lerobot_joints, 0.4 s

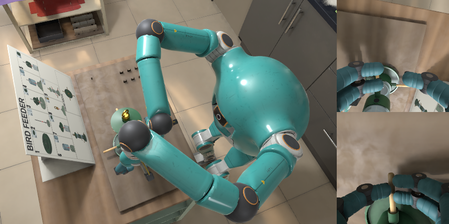R joints 145 39 -101 101 115 -87 -11, 438 -39 37, 2 -30 -95, -7 95 -30, 1, tips 0 -11 130, 12 8 131, -12 8 131. L joints 141 54 -80 73 -65 107 60, 542 117 211, 0 -1 -100, 99 11 0, 22, tips 0 20 130, 12 -19 131, -12 -19 131. Torso joints 380. Base. Camera 597 357 1019, -23 -41 -88, -93 37 7
{"right_j1.pos": 144.8, "right_j2.pos": 39.2, "right_j3.pos": -101.3, "right_j4.pos": 100.5, "right_j5.pos": 115.3, "right_j6.pos": -87.4, "right_j7.pos": -11.4, "right_grip.pos": 1, "right_thumb_x.pos": 0.0, "right_thumb_y.pos": -10.7, "right_thumb_z.pos": 130.0, "right_index_x.pos": 11.5, "right_index_y.pos": 7.9, "right_index_z.pos": 130.9, "right_middle_x.pos": -11.5, "right_middle_y.pos": 7.5, "right_middle_z.pos": 131.2, "left_j1.pos": 141.3, "left_j2.pos": 53.8, "left_j3.pos": -80.4, "left_j4.pos": 72.8, "left_j5.pos": -65.3, "left_j6.pos": 106.8, "left_j7.pos": 60.1, "left_grip.pos": 18, "left_thumb_x.pos": 0.0, "left_thumb_y.pos": 20.2, "left_thumb_z.pos": 129.7, "left_index_x.pos": 11.5, "left_index_y.pos": -19.0, "left_index_z.pos": 130.8, "left_middle_x.pos": -11.5, "left_middle_y.pos": -19.0, "left_middle_z.pos": 130.9, "t1.pos": 380.0, "forward.pos": 0.0, "left.pos": 0.0, "turn_left.pos": 0.0}

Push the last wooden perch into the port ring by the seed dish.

{"right_j1.pos": 144.4, "right_j2.pos": 38.9, "right_j3.pos": -101.4, "right_j4.pos": 99.1, "right_j5.pos": 114.9, "right_j6.pos": -87.8, "right_j7.pos": -12.5, "right_grip.pos": 0, "right_thumb_x.pos": 0.0, "right_thumb_y.pos": -1.9, "right_thumb_z.pos": 124.8, "right_index_x.pos": 11.5, "right_index_y.pos": 1.2, "right_index_z.pos": 127.1, "right_middle_x.pos": -11.5, "right_middle_y.pos": 0.4, "right_middle_z.pos": 127.0, "left_j1.pos": 141.3, "left_j2.pos": 53.7, "left_j3.pos": -80.4, "left_j4.pos": 72.7, "left_j5.pos": -65.3, "left_j6.pos": 106.8, "left_j7.pos": 60.0, "left_grip.pos": 17, "left_thumb_x.pos": 0.0, "left_thumb_y.pos": 20.1, "left_thumb_z.pos": 129.7, "left_index_x.pos": 11.5, "left_index_y.pos": -19.1, "left_index_z.pos": 130.7, "left_middle_x.pos": -11.5, "left_middle_y.pos": -18.6, "left_middle_z.pos": 130.8, "t1.pos": 380.0, "forward.pos": 0.0, "left.pos": 0.0, "turn_left.pos": 0.0}
